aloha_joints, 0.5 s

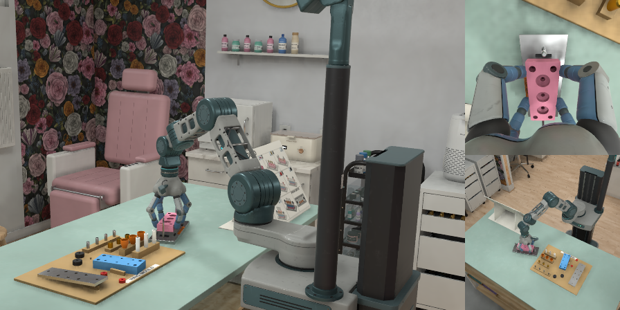R joints 4 18 35 90 0 55 2, 631 -170 900, 0 0 -100, 92 -40 0, 79, tips 0 -48 157, 50 0 157, 0 50 157, -48 0 157. Torso joints 593. Base. Camera -502 1385 1522, 49 -85 -20, -86 -50 3
[0.068, 0.306, 0.615, 1.573, 0.000, 0.954, 0.034, 0.49, 0.000, -0.048, 0.157, 0.050, 0.000, 0.157, 0.000, 0.050, 0.157, -0.048, 0.000, 0.157, 0.593, 0.000, 0.000, 0.000]

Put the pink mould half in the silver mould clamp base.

[0.067, 0.306, 0.624, 1.576, 0.001, 0.940, 0.035, 0.40, 0.000, -0.034, 0.153, 0.028, 0.000, 0.152, 0.000, 0.028, 0.152, -0.027, 0.000, 0.152, 0.593, 0.000, 0.000, 0.000]
